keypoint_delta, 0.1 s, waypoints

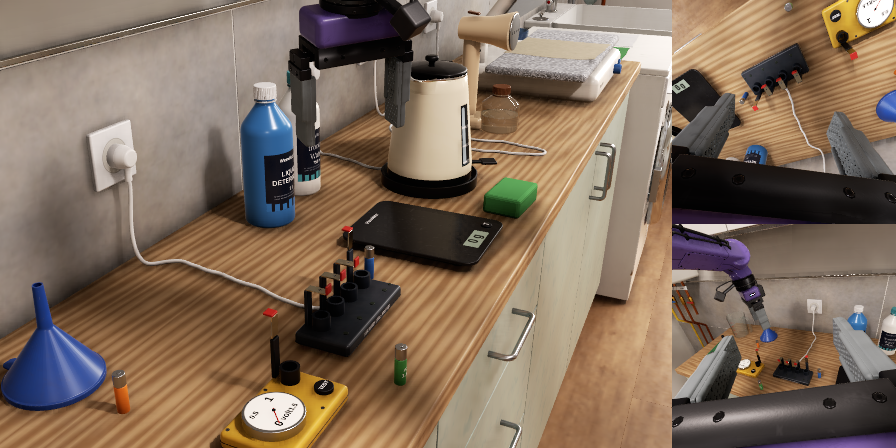R 394 77 875, -100 7 1, 1 -4 100, 94. L 15 235 779, 0 99 14, -90 6 -42, 94. Camera 528, 0 41 91, 100 1 0

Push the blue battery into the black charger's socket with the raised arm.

R500500500 L501536536510504532486472565
